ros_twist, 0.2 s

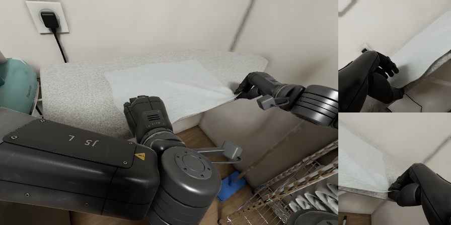R 415 -507 894, 46 -16 -87, 82 -29 49, 0, tips 16 42 124, 21 50 126, 2 47 125, -13 47 122, -28 49 110. L 428 -168 896, 54 -11 -84, -82 17 -55, 35, tips 15 -20 124, 21 -70 126, 4 -70 125, -13 -70 122, -28 -90 109. Camera 211 -51 1179, 55 -45 -70, -51 -85 15

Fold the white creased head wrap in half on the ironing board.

right_twist: {linear: {x: 0.000, y: 0.000, z: 0.000}, angular: {x: 0.00, y: 0.00, z: 0.00}}
right_gripper: {position: 0.000}
right_thumb: {thumb_x: 0.000, thumb_y: 0.000, thumb_z: 0.000}
right_index: {index_x: 0.000, index_y: 0.000, index_z: 0.000}
right_middle: {middle_x: 0.000, middle_y: 0.000, middle_z: 0.000}
right_ring: {ring_x: 0.000, ring_y: 0.000, ring_z: 0.000}
right_little: {little_x: 0.000, little_y: 0.000, little_z: 0.000}
left_twist: {linear: {x: -0.011, y: 0.004, z: -0.009}, angular: {x: 0.00, y: 0.00, z: 0.00}}
left_gripper: {position: 0.027}
left_thumb: {thumb_x: 0.000, thumb_y: -0.012, thumb_z: 0.000}
left_index: {index_x: 0.000, index_y: 0.021, index_z: 0.000}
left_middle: {middle_x: 0.000, middle_y: 0.016, middle_z: 0.000}
left_ring: {ring_x: 0.000, ring_y: 0.016, ring_z: 0.000}
left_little: {little_x: 0.000, little_y: 0.000, little_z: 0.000}
